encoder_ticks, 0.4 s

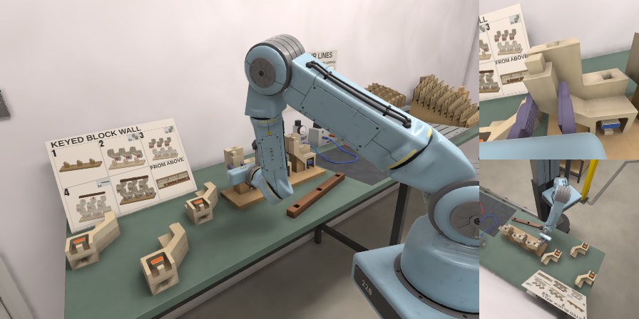R joints 38 50 -16 129 52 -103 -137, 370 -478 130, 37 -93 2, -93 -37 0, 27. Torso joints 498. Camera 479 292 455, -13 -92 -37, -98 17 -8
2483,2621,1865,3513,2635,877,489,27,498

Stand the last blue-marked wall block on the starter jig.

2482,2640,1866,3507,2648,863,501,0,498
